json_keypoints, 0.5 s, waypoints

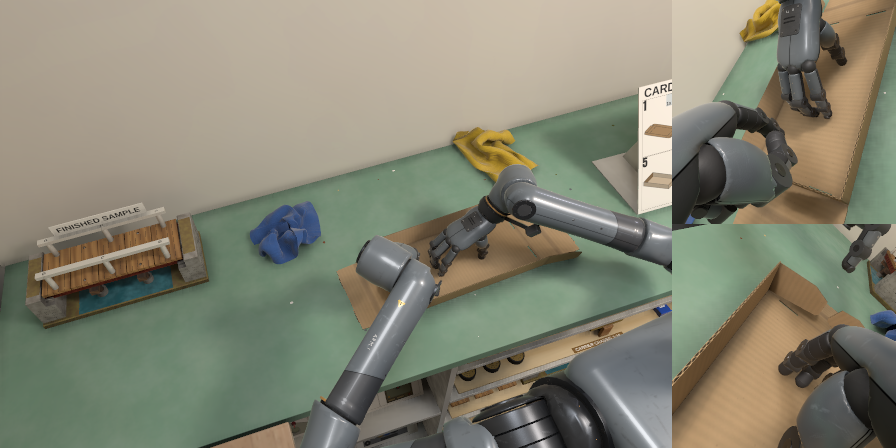R 517 -3 17, 2 3 -100, 8 100 3, 89, tips 17 -6 123, 28 99 125, 6 99 125, -17 99 121. L 461 181 116, -3 7 -100, -74 66 7, 0, tips 35 -77 94, 30 -110 120, 6 -40 65, -13 -37 60. Camera -50 464 1027, 60 -19 -77, -38 -92 -7
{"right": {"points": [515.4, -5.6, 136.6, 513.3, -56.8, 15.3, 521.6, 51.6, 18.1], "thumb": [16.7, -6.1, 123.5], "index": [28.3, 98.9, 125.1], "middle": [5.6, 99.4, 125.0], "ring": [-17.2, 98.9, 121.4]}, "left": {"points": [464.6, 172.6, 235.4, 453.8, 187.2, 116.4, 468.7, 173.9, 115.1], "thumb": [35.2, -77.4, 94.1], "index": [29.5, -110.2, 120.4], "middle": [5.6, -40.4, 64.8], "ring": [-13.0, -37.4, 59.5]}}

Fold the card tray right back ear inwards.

{"right": {"points": [519.4, -7.9, 116.4, 515.9, -52.2, -4.6, 523.1, 41.4, -2.6], "thumb": [14.9, 3.5, 125.3], "index": [28.4, 98.8, 125.2], "middle": [5.6, 98.3, 126.6], "ring": [-17.0, 98.5, 121.0]}, "left": {"points": [455.9, 166.9, 232.9, 447.1, 173.0, 113.0, 463.8, 162.2, 112.8], "thumb": [35.1, -77.4, 94.0], "index": [29.5, -110.2, 120.0], "middle": [5.6, -39.7, 65.4], "ring": [-12.6, -36.8, 60.1]}}
